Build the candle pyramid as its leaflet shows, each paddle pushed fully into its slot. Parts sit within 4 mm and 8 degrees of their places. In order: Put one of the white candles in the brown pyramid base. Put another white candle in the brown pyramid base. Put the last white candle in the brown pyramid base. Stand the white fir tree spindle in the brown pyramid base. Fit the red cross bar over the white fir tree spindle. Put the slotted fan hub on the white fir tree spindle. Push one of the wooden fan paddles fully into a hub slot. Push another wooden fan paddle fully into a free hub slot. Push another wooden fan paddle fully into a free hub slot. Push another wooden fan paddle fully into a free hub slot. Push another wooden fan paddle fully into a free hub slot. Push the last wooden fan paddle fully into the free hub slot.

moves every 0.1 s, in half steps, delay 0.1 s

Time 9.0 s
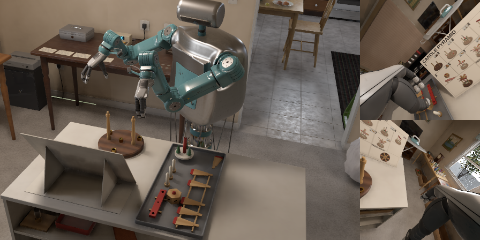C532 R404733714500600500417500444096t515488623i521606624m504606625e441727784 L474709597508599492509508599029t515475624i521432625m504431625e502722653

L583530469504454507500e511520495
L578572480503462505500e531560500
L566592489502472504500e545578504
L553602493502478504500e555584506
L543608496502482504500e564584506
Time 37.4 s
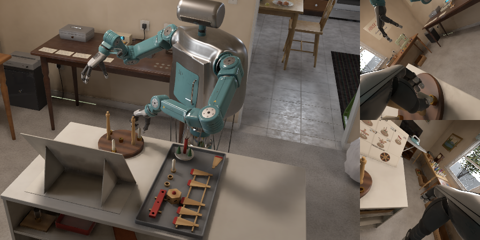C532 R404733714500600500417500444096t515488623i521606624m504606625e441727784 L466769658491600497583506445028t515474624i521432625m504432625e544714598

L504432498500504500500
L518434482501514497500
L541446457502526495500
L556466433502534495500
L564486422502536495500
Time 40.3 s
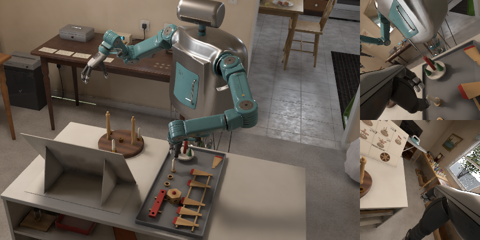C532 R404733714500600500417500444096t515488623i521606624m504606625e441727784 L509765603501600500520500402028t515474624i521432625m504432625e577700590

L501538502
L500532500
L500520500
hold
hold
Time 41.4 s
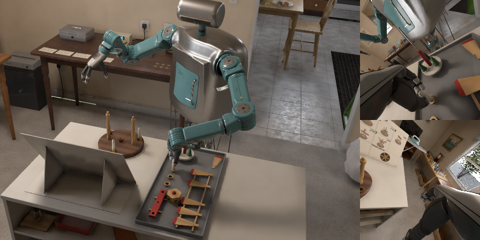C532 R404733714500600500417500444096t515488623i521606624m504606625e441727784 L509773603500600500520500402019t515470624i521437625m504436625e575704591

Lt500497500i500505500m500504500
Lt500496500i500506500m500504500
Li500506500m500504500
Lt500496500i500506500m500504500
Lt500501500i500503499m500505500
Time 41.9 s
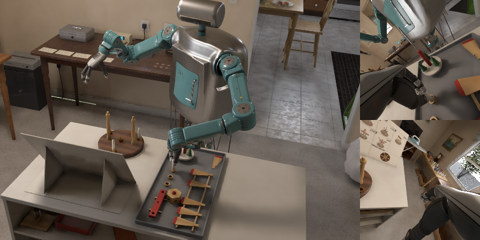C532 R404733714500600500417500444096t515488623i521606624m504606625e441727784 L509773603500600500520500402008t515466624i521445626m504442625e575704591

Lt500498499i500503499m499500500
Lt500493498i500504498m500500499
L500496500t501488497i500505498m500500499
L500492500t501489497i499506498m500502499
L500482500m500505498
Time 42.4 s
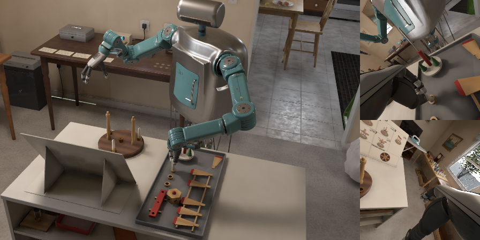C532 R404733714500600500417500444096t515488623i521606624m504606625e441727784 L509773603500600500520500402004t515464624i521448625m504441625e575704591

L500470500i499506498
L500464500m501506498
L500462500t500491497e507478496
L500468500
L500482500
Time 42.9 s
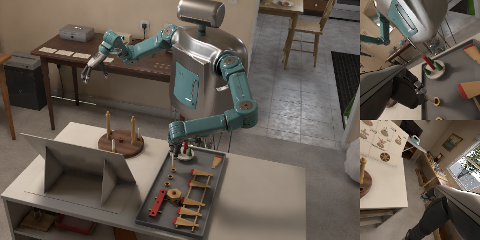C532 R404733714500600500417500444096t515488623i521606624m504606625e441727784 L509764603500600500520500402003t515464624i521449625m504442625e577700590

L500494500
hold
hold
hold
L487492523500492500500
L472480546500484500500
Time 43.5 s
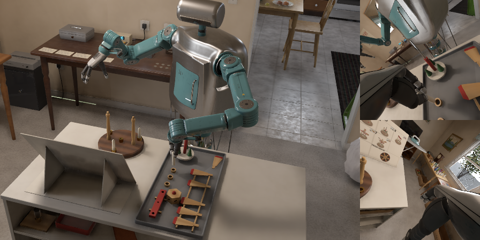C532 R404733714500600500417500444096t515488623i521606624m504606625e441727784 L508763603500600500521500402003t515464624i521449625m504442625e577699590

L458468567502476499500
L451462579503468501500
L445460586503466501500
L445460589503466501500
L442460588503464501500e461490498
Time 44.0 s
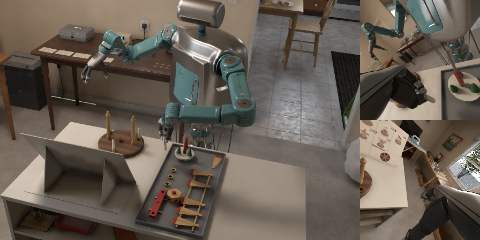C532 R404733714500600500417500444096t515488623i521606624m504606625e441727784 L496754622501600501544501410003t515464624i521449625m504442626e574699589

L440464585503464501500e452488498
L437468584501464502500
L433472584501462502500i500504499m500506497
L427478580502460504500
L420486577502460504500
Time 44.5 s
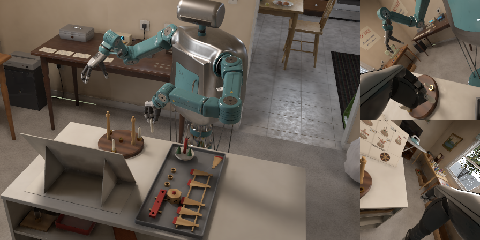C532 R404733714500600500417500444096t515488623i521606624m504606625e441727784 L479746644499600502571502429003t515463624i521449625m504442625e560697589

L417498570500460504500
L411508564498458505500
L408520556497458504500
L404528549497460504500e405522556
L403538539497462504500
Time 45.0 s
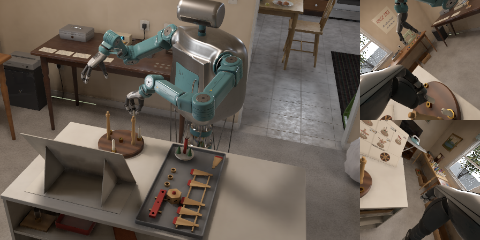C532 R404733714500600500417500444096t515488623i521606624m504606625e440727784 L456747661496600500591503459002t515463624i521450625m504442625e534700598

L404546531497464504500
L410550522497466504500
L418550515497468504500
L432544508497474504500
L450534503496482502500
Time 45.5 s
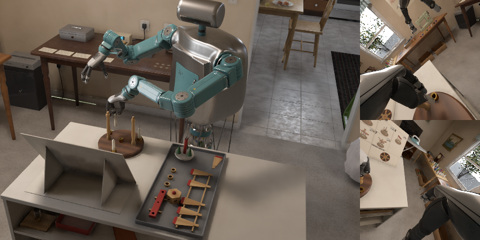C532 R404733714500600500417500444096t515488623i521606624m504606625e441727784 L433758668494600497599505487002t515463624i521450625m504442625e515707615

L472520499498490501500
L490512498
Lm501507497
L499502498
hold
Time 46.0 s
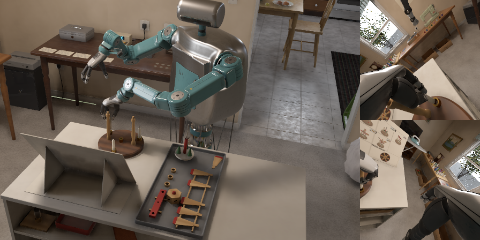C532 R404733714500600500417500444096t515488623i521606624m504606625e441727784 L428762668494600496600506493002t515463624i521450625m504442625e511710621

hold
hold
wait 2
L499512498501498502500
L496524497502498504500
L496528497
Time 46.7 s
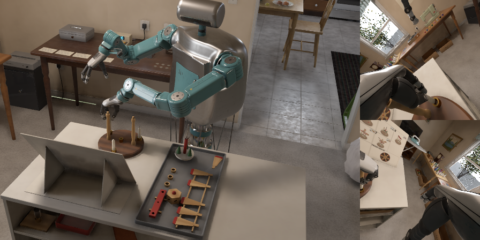C532 R404733714500600500417500444096t515488623i521606624m504606625e441727784 L428763668493600496600507494002t516463624i521450625m504442625e511711621

L499524498
L500522500e499504503
L500520500
L500512500
L500506500
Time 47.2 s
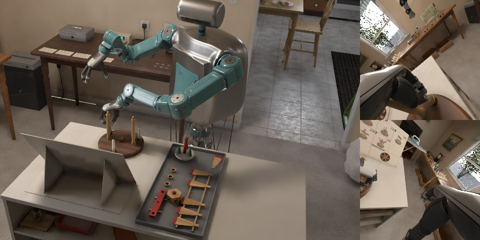C532 R404733714500600500417500444096t515488623i521606624m504606625e441727784 L427769668492600497600507494002t516463624i521450625m504442625e511713622

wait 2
Lt500496499i500501499m500504498
Lt499500500i500499500m500501500
Lt500501500m500499500
Lt500502500i500498500m500498500
Lt500502500i500497500m500498500
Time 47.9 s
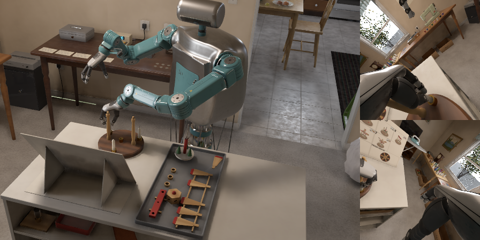C532 R404733714500600500417500444096t515488623i521606624m504606625e441727784 L427769668492600497600507494005t515465624i521449625m504441626e511714622

Lt500503500i500497500m500497500
Lt500508500i500487500m500492500
Lt500513500i500482500m500488499
Lt500509500m500491499
Lm500496500
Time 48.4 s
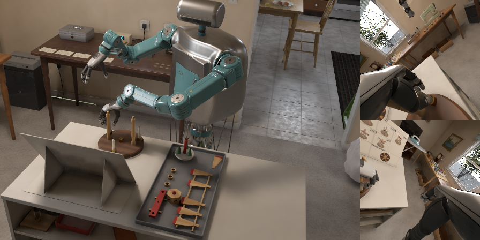C532 R404733714500600500417500444096t515488623i521606624m504606625e441727784 L427770668492600497600507494028t515475624i521434625m504431625e512714622

hold
hold
L500486500
L500464500
L502444499502500499500
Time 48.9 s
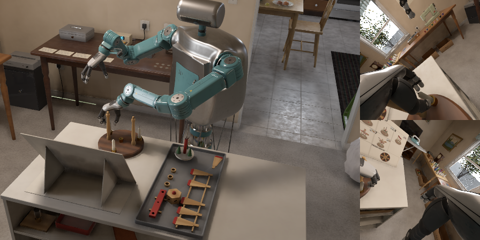C532 R404733714500600500417500444096t515488623i521606624m504606625e441727784 L427768668492600497600507494034t515478624i521429625m504429625e511713622

L504432498504504498500
L515424494506512495500
L536418486512524492500
L557422475515532490500e542454438
L572434465517536489500
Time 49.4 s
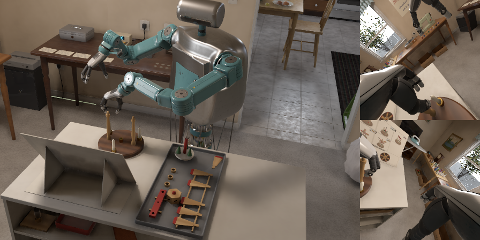C532 R404733715500600500417500444096t515488623i521606624m504606625e441727784 L432749666496600503598504483034t515477624i521429625m504429625e513705615

L583448460517534489500
L590464456514532488500
L593476452514532488500
L593486450512530489500
L592496448512528489500
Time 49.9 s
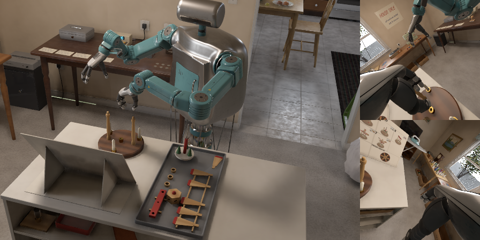C532 R404733714500600500417500444096t515488623i521606624m504606625e441727784 L455738656507598516589500455034t515477624i521429625m504429625e531699599

L594504447511528490500
L592510448510528488500
L592514448510528488500e577504479
L593520450510526488500e572502483
L593524450510526488500e571504488
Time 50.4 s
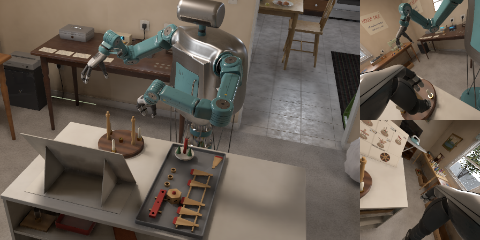C532 R404733714500600500417500444096t515488623i521606624m504606625e441727784 L480739643520596521576499435034t515477624i521429625m504429625e552701592

L592528451508528489500e566506493
L592532451508528489500e559504497
L591538453508528489500
L590540456510528488500
L579536466508526489500
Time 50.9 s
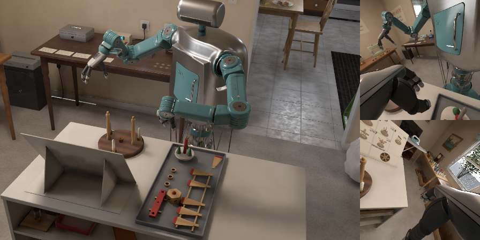C532 R404733714500600500417500444096t515488623i521606624m504606625e441727784 L504747631532592522558499418034t515477624i521429625m504429625e569702590

L562530477507522492500
L540522486504516494500
L520510494
L506504499501504497500
hold
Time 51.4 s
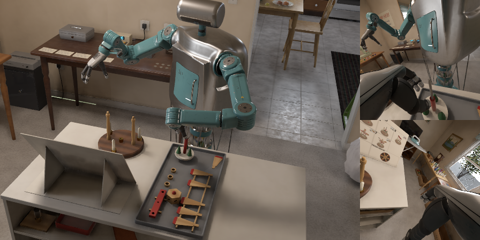C532 R404733714500600500417500444096t515488623i521606624m504606625e441727784 L516752626540589520546500411034t515477624i521429625m504429625e575703590

L500502500500500500500
hold
hold
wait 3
L508514498506500504500
L518530495511500508500
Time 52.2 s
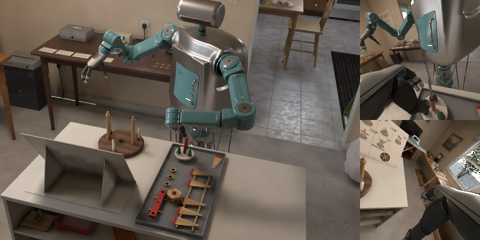C532 R404733714500600500417500444096t515488623i521606624m504606625e441727784 L516752627540589520545500411034t515477624i521429625m504429625e575704590

L521538498510500506500
L519538502506502504500
L514532506
L511526508501500502500
L507516505
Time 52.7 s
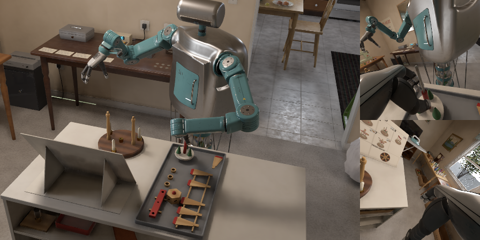C532 R404733714500600500417500444096t515488623i521606624m504606625e441727784 L520761627537589526544508411034t515477624i521429625m504429625e579706592

hold
hold
hold
Lt500496500i500504500m500505500
hold
Lt500496500m500505500
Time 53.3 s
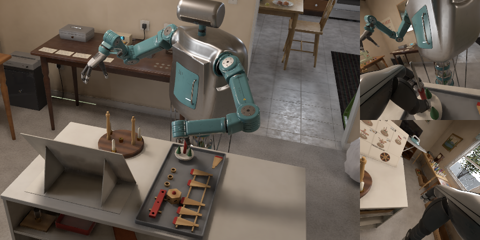C532 R404733714500600500417500444096t515488623i521606624m504606625e441727784 L521763628536589526545508411032t515477624i521429625m504430625e580706592

Lt500497500i500503500m500505500
Lt500497500i500503500m500505500
Lt500497500i500503500m500505500
Lt500497500i500503500m500505500
Lt500496500i500504500m500505500
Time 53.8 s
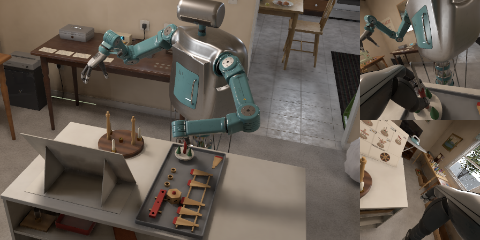C532 R404733714500600500417500444096t515488623i521606624m504606625e441727784 L521763628536589526545508411020t516471624i521435625m504438625e580706592

Lm500505500
Lt499496500i500504500m500505500
Lt499496500i500504500m500501499
Lt500501500i500504500m500500499
Li500504500
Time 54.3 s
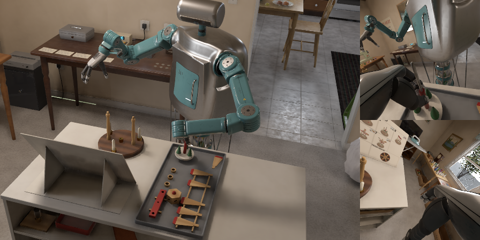C532 R404733714500600500417500444096t515488623i521606624m504606625e441727784 L521763628536589526545508411011t515468624i521440625m504443626e580706592

Lt500502500i500504500
L500496500t500497500i500501500
L500492500t500492498i499503498m500502499
L499482498t501489497i499504498m500503499
L499470498
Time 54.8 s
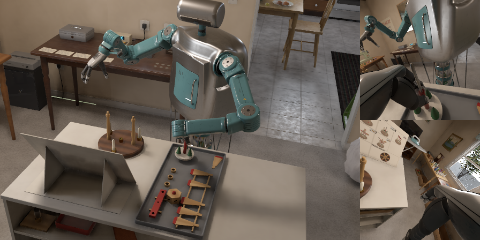C532 R404733714500600500417500444096t515488623i521606624m504606625e441727784 L521762628536589526545508411009t515468624i521444625m504443625e580706592

L500464500i500505499m500504499
L501462502t500491498i500506498m501505498
L500468500t500490498
L499480498t500489497i499507497m501506497
hold
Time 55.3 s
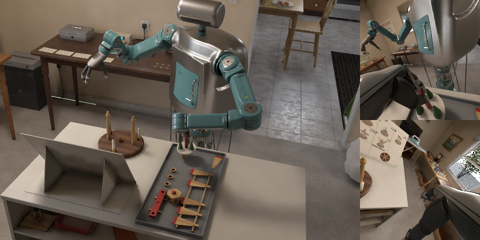C532 R404733714500600500417500444096t515488623i521606624m504606625e441727784 L521754627536590526545508411007t516466624i521445625m504443625e581703591

hold
Li500506498
hold
hold
L487478505499486498500
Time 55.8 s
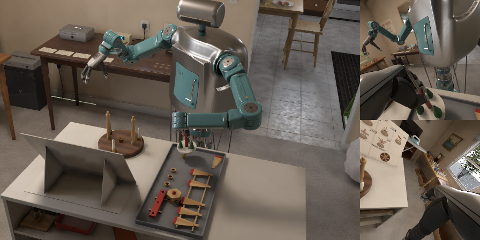C532 R404733714500600500417500444096t515488623i521606624m504606625e441727784 L521753627536589526545508411006t516465624i521445625m504443625e581703591

L472452507498470496500e507476496
L458428510498458496500
L446418512499454498500
L438414516499454498500
L436414519499456498500
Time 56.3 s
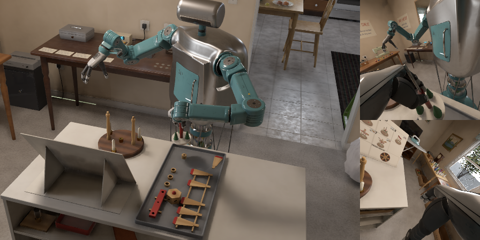C532 R404733714500600500417500444096t515488623i521606624m504606625e441727784 L513740630530589534567506426006t516465624i521445625m504443625e583698591

L434416520500458500500
L432420521500458500500
L430422522500458500500
L427426524501458502500e459472494
L423428526499458503500
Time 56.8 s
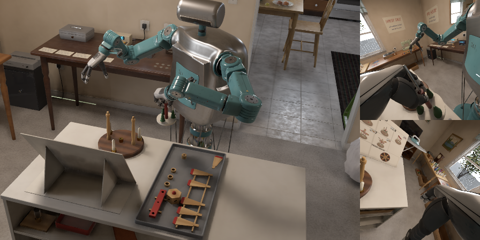C532 R404733714500600500417500444096t515488623i521606624m504606625e441727784 L494718635516589542590504456006t516465624i521445625m504443625e576693589

L422432529498456501500
L419438530498454501500
L414446533498452501500
L410460535496446502500
L408478536496440500500
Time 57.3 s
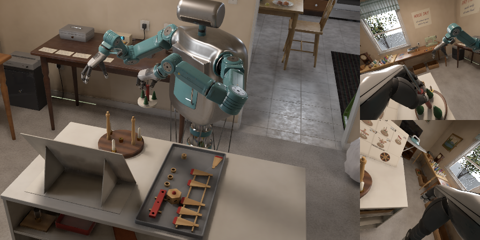C532 R404733714500600500417500444096t515488623i521606624m504606625e441727784 L473701642498590543600505494006t516465624i521445625m504443625e559684589

L412504534494438501500
L420532532493438499500
L435564527495440498500e415492537
L449586519495444498500
L465594511495454498500
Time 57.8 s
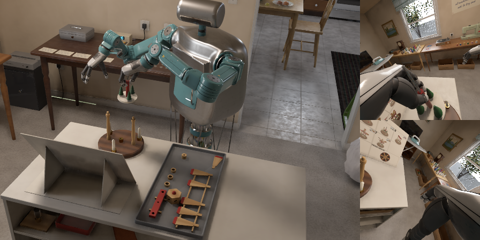C532 R404733714500600500417500444096t515488623i521606624m504606625e441727784 L451705651479592533589504545006t516465624i521445625m504443625e536677596

L477592507496464497500
L486588503498470496500
L491586500498474496500i499504498m500507496e467536524
L493582499498476496500e472534521
L495576498498480496500e475536522
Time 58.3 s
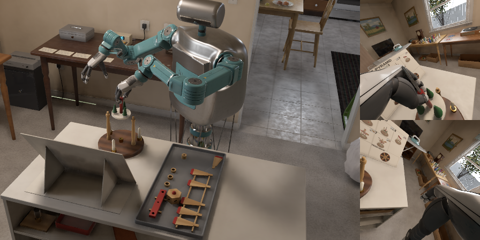C532 R404733714500600500417500444096t515488623i521606624m504606625e441727784 L444728652472593523570504571006t516465624i521445625m504443625e523686603

L497572499498482496500e483540515
L498570496499484498500e486538516
L499562498499486498500
L499550498499488498500
L500530500
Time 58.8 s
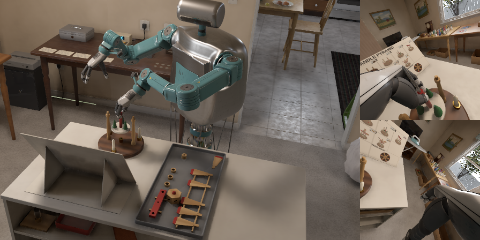C532 R404733714500600500417500444096t515488623i521606624m504606625e441727784 L443747651471594517558503582006t516465624i521444624m504444625e518695608

L501512497
hold
L500500500
hold
hold
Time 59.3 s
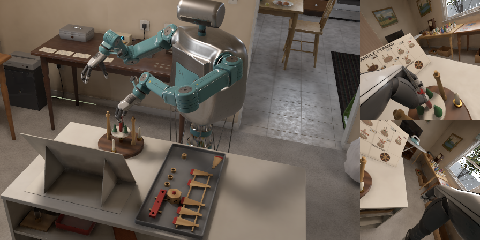C532 R404733714500600500417500444096t515488623i521606624m504606625e441727784 L443751651471594516555503583006t516465624i521444624m504444625e518698609

hold
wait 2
L500510500497500499500
L497520499494498496500
L498526501
L498524501497500499500t499489496
